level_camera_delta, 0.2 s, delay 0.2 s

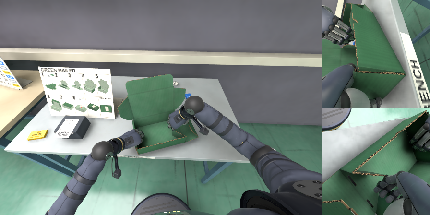R 107 546 377, 33 79 52, -83 50 -24, 70, tips 15 2 124, 21 87 125, 4 86 126, -13 82 122, -27 83 109. L -142 604 307, -15 84 52, -93 6 -37, 4, tips 13 -48 122, 21 -66 124, 4 -69 124, -13 -71 121, -27 -73 109. Base. Head -10 48. Camera 623, 0 74 67, 100 0 0

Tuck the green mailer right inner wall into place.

R472493494506500480499t500502500i500502500m500503500r500508500l500503500 L499513500500501501496t506471483i499514497m500504499r500504499l500500500 B500500500 E500500
